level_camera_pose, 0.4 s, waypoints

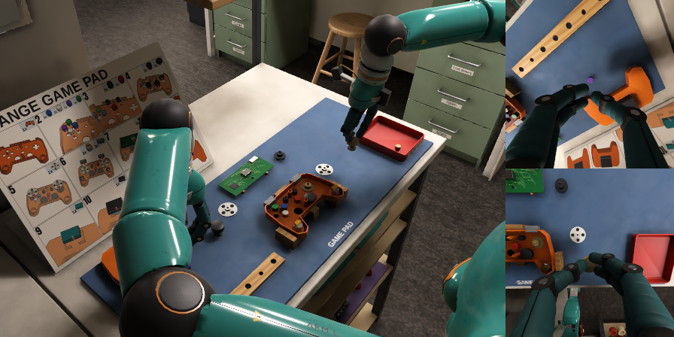R 212 600 800, -9 99 11, 61 -3 79, 5, tips 0 -12 145, 12 7 145, -12 13 147. L -121 615 529, 0 100 0, -98 0 -18, 2, tips 0 10 145, 12 -9 147, -12 -9 147. Base. Camera 720, 0 66 75, 100 0 0
R553650450491599511561497579005t500500500i500500500m500500500 L470654382500600500402500482002t500500500i500500500m500500500 B500500500

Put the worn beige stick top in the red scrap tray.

R568650469497599514589496545000t500503499m500497499 L470654382500600500402500482003m500499500
